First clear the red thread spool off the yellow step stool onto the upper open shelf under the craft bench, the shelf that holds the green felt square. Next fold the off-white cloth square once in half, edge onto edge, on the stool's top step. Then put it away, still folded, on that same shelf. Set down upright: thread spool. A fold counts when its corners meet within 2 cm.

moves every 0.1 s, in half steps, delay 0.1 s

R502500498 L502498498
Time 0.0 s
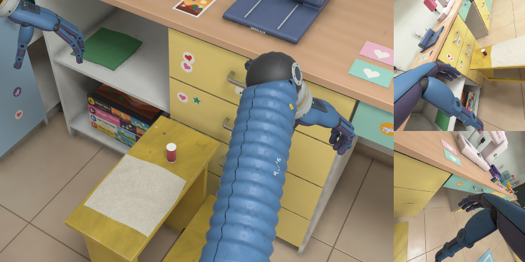C548 R555679404500600500597500524116t515473639i523611642m506611642r489611637e496639279 L417680468500600500403500476116t515527639i523389642m506389642r489388637e276649452

L502498498
Lr500512501
R502498500 Lr499550491
Li501500500r500572464
Lr502560437
Lr502528446
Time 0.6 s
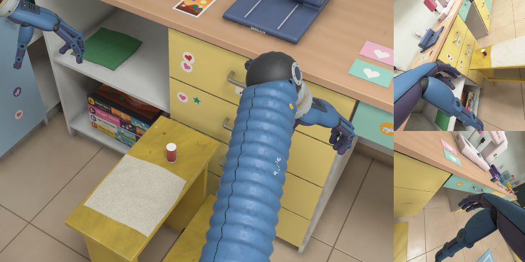C548 R555679404500600500597500524116t515473639i523611642m506611642r489611637e496639279 L417680468500600500403500476116t515527639i523389642m506389642r489441626e276649452

hold
R502500498 Lr501500492
hold
hold
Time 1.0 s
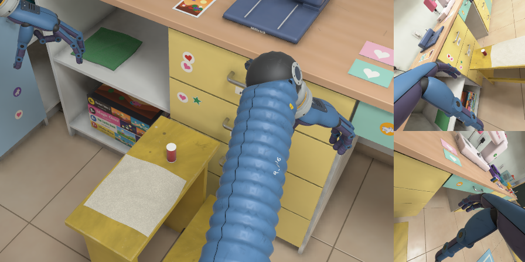C548 R555679404500600500597500524116t515473639i523611642m506611642r489611637e496639279 L417680468500600500403500476116t515527639i524389642m506389642r491469571e276649452

Rr500488501
Rr499450491
Ri501500500r500428464
Rr502440437
Rr502472446
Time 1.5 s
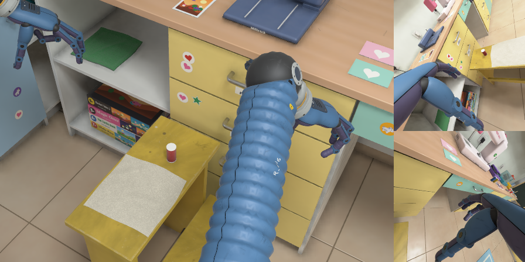C548 R555679404500600500597500524116t515473639i523611642m506611642r489559626e496639279 L417680468500600500403500476116t515527639i524389642m506389642r491469571e276649452

hold
Rr501500492
hold
L516494499t500496501i500504500m500504500
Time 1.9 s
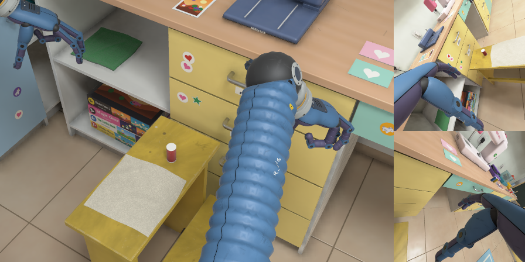C548 R555679404500600500597500524116t515473639i524611642m506611642r491531572e496639279 L417680468500600500403500476116t515527639i524389642m506389642r491469571e276649452

L536490500500498502500t500493502i500507500m500507500
L562486500500498504500t500490502i500510500m500510500
L584484498498498506500t500489502i500510500m500510500
L600482497498496506500t500491503i500510500m500511500
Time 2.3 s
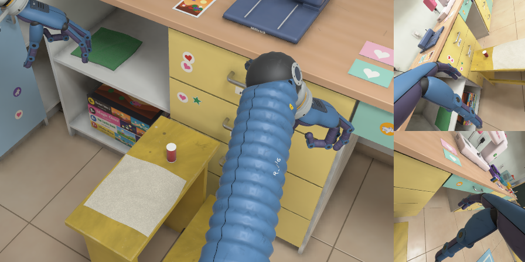C548 R555679404500600500597500524116t515473639i524611642m506611642r491531571e496639279 L424679468499600500403499475109t515521640i524397642m506396642r491469571e283650459

L608486493498496506500t500491501i500510500m500511500
L605498487500494502500t500489500i500511500m500511500
L599512479502490498500t500489499i500511500m500510500
L586526470505484490500i500511500m500510500
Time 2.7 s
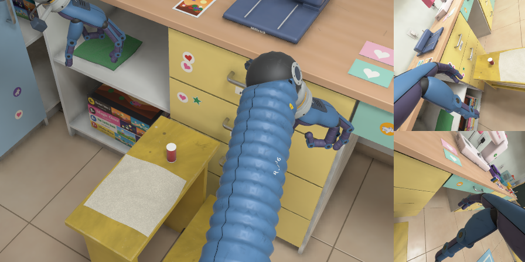C548 R555679405500600500597500524116t515473639i524611642m506611642r491531571e496639279 L445677467495600499404495471081t515506644i524410642m506411642r491469571e308651475

L576538465511476483500t500495498i500505500m500505500
L565554459515474479500t500495498i500505500m500505500
R502498500 L559566454514474477500i500503500m500504500
L555572450514472477500t500495501i500503500
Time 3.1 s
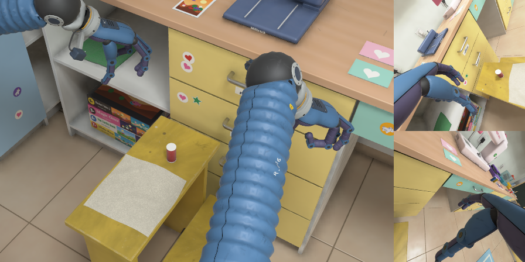C548 R555679404500600500597500524116t515473639i524611642m506611642r491531571e496639278 L462685461504600506410506457065t515500643i524420642m506420642r491469571e323666468

R502500500 L553574448514472477500i500502500
L553574448514472477500t500487502i499507499m500506498r500500497
L551574450515474479500t500498500i500501500m501500500r500500499
L547568453515476481500i500498500e518558386
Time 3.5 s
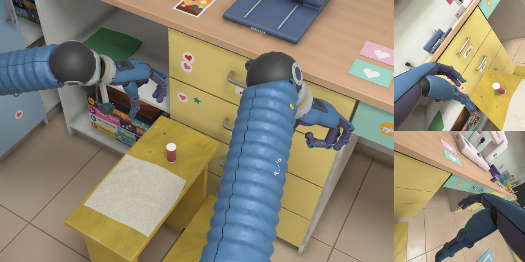C548 R555679404500600500597500524116t515473639i524611642m506611642r491531571e496639279 L474700451518597517423525441054t515493644i524425642m506424642r491469570e329686443

L541560459513478483500m500497501r500500502e517544401
L532548468511482485500r500500501e513532421
L524536476507488489500t500501500e508522443
L515522485506494494500
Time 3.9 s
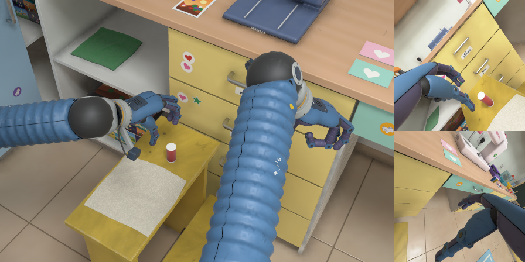C548 R555679404500600500597500524116t515473639i524611642m506611642r491531571e496639279 L484713443526592529437539433055t515494644i524423642m506423642r491469571e335696422

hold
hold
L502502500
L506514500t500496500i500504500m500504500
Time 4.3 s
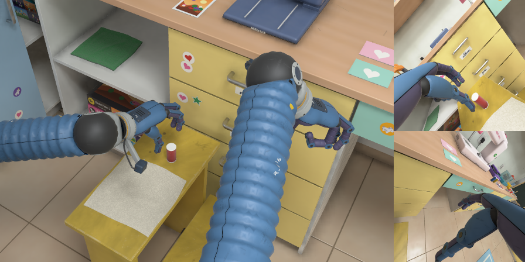C548 R555679404500600500597500524116t515473639i524611642m506611642r491531571e496639279 L485715442528591532440542432056t515494644i524423642m506423642r491469571e336698417

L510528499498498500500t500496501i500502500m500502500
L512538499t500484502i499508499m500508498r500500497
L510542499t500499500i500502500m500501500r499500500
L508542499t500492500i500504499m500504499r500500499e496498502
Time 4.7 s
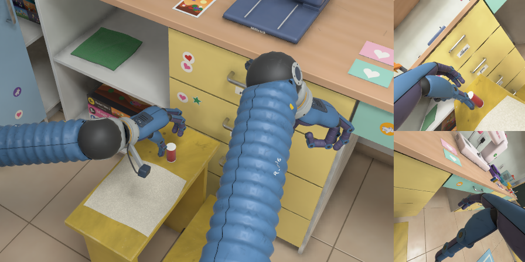C548 R555679404500600500597500524116t515473639i524611642m506611642r491531571e496639279 L487721442528591531441542431046t515488645i523427642m506427642r491469570e337699415

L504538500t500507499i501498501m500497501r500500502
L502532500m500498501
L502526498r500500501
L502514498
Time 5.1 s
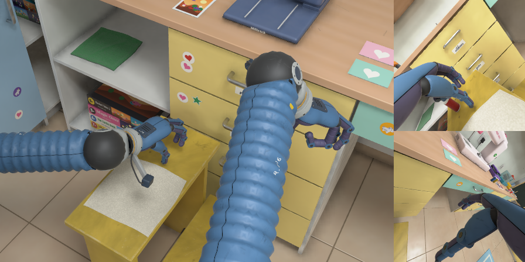C548 R555679404500600500597500524116t515473639i524611642m506611642r491531571e496639279 L488729442528591532441542431046t515488644i524428642m506427642r491469570e336699414

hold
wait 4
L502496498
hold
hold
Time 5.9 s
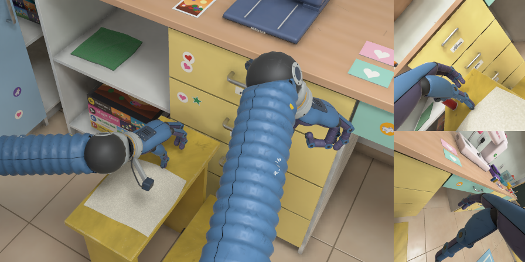C548 R555679404500600500597500524116t515473639i524611642m506611642r491531571e496639279 L488731442528591531441542431048t515490644i524427642m506427642r491469571e336699414

L502500500
hold
L502490500t500503500i500496500m500496500
L502472498t500504500
L498456502
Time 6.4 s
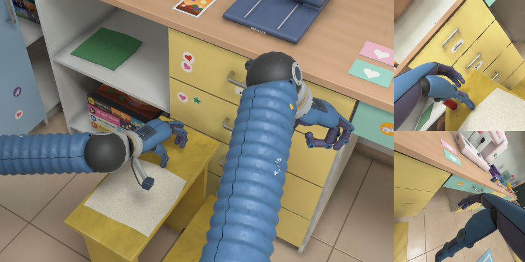C548 R555679404500600500597500524116t515473639i524611642m506611642r491531571e496639279 L488730442528591531441542431050t515491644i524426643m506426642r491469571e337699414

L493446509502502500500e492492527
L481454519e478488536
L466474534e462482537
L459490543e452480533
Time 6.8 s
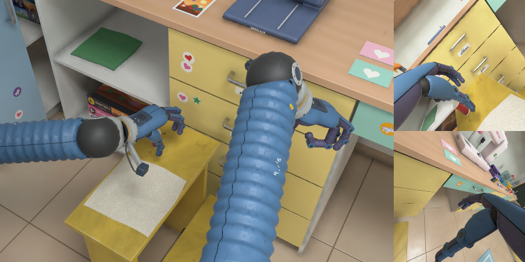C548 R555679404500600500597500524116t515473639i524611642m506611642r491531571e496639279 L485720445528591532440542432056t515494644i524423643m506423642r491469571e335698418

L459496541e452478531
L464500535e458482527
L476500526e469486520
L485500517e479490513
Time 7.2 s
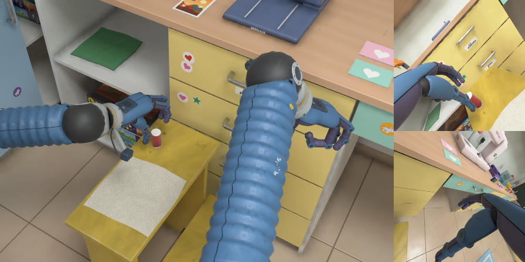C548 R555679404500600500597500524116t515473639i524611642m506611642r491531571e496639279 L477720452528591532440543432056t515494644i524423643m506423642r491469571e326694424

hold
L500498500
R502500498
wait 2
L506514500t500499500i500504500m500504500
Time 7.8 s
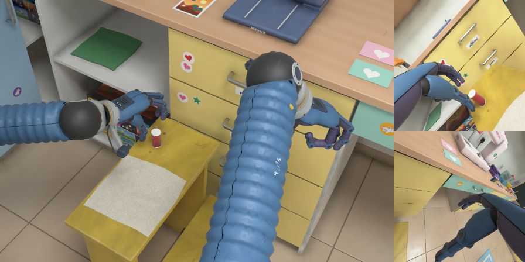C548 R555679404500600500597500524116t515473639i524611642m506611642r491531571e496639279 L475720455528590532440543432056t515494644i524423643m506423642r491469571e324693425

L512530501500498502500t500497500
L512538501
L510538499500500500500t500497500
L504534498t500497500i499503499m500503499r500500499e496498500
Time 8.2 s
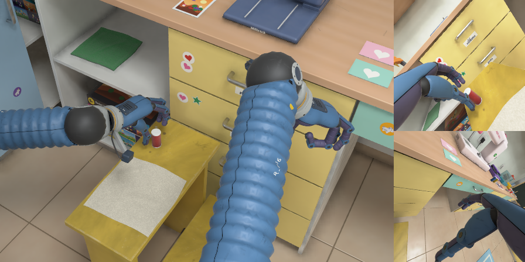C548 R555679404500600500597500524116t515473639i524611642m506611642r491531571e496639279 L477725455527591532440542432050t515492644i524427642m506427642r491469571e325694423

L502526498t500500499i499500500m500500499r501500500
L502514500t500500499i500499500m500499500r500500501
Lt500501500r500500501
Lt500501500
